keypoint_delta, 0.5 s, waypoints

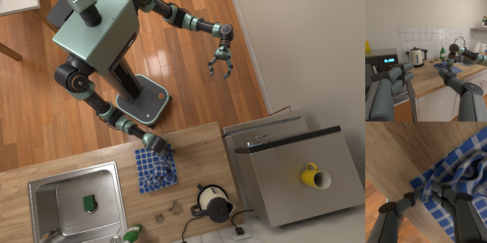R -106 1202 43, 6 100 -4, -34 -2 -94, 21, tips 0 -19 145, 12 19 146, -12 19 146. L 190 956 410, -21 1 -98, -98 7 21, 50, tips 0 34 145, 12 -33 147, -12 -33 147. Camera 1225, 0 99 17, 100 0 0

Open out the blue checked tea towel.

R497501492494500484505500514t500509500i500492500m500493500 L500500500496500501505500499t500500500i500500500m500500500
